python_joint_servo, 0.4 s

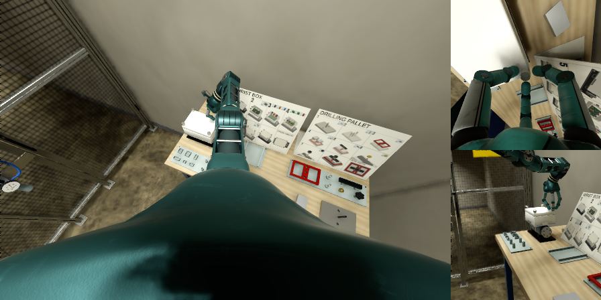R joints 2 57 31 38 -97 72, 641 52 179, 7 0 -100, 28 -96 2, 28, tips 0 -23 152, 19 11 152, -19 11 152. Torso joints 826. Base. Camera 94 1 853, 45 1 -89, 1 -100 0
arm.servo_j([0.027, 0.996, 0.534, 0.661, -1.688, 1.260])
arm.gripper.move(0.028)
arm.move_thumb(0.000, -0.023, 0.152)
arm.move_index(0.019, 0.011, 0.152)
arm.move_middle(-0.019, 0.011, 0.152)
torso.move(0.826)
base.move(0.000, 0.000, 0.000)

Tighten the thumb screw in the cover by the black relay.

arm.servo_j([-0.040, 1.028, 0.494, 0.286, -1.933, 0.418])
arm.gripper.move(0.029)
arm.move_index(0.020, 0.011, 0.153)
